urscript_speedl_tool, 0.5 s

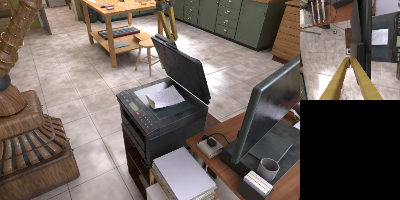R 117 425 1188, 27 95 16, -77 31 -55, 0. Camera 1585, -2 59 81, 100 3 0

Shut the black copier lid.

speedl(in_tool([-0.014, 0.168, 0.001, 0.00, 0.00, 0.00]), a=5)
rq_move(255)
